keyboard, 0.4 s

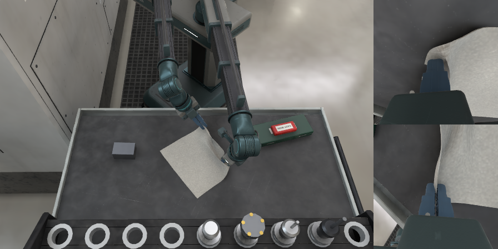R 69 952 630, 51 86 -7, -78 43 -46, 2. L 148 974 491, -14 95 29, -73 10 -67, 0. Camera 996, 0 83 55, 100 0 0

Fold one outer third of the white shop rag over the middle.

R> d1 x2 L> f7 w1 k6 l3
